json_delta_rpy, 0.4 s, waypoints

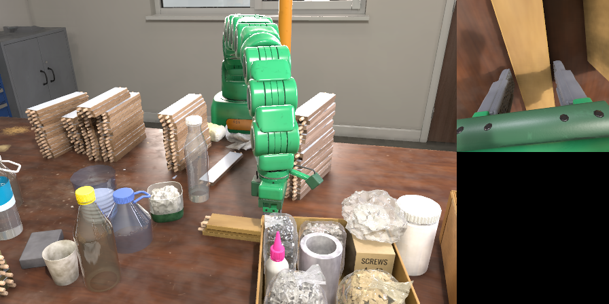R 830 256 40, 0 0 -100, 100 1 0, 58. Camera 1560 370 569, -87 -25 -43, -26 96 -3

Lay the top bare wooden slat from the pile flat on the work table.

{"arm": {"position": {"x": 0.3, "y": 0.2, "z": 4.7}, "grip": 0.40}}
